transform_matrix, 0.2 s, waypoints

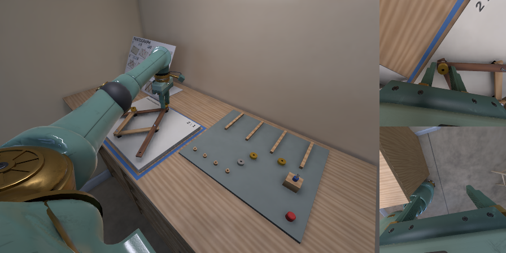R 381 -469 1098, 0 0 -100, 0 -100 0, 110. L 555 595 914, 0 0 -100, -92 -39 0, 34. Base. Camera 160 59 1308, 56 53 -63, 69 -73 0
right matrix: 1.000 0.000 0.000 0.381 0.000 -1.000 0.000 -0.469 0.000 0.000 -1.000 1.098; gripper: 0.110
left matrix: 0.385 -0.923 -0.003 0.555 -0.923 -0.385 0.003 0.595 -0.004 0.002 -1.000 0.914; gripper: 0.034
base: 0.000 0.000 0.000

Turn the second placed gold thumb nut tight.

right matrix: 1.000 0.000 0.001 0.381 0.000 -1.000 0.000 -0.469 0.001 0.000 -1.000 1.098
left matrix: 0.767 -0.641 -0.004 0.555 -0.641 -0.767 0.001 0.595 -0.004 0.002 -1.000 0.913
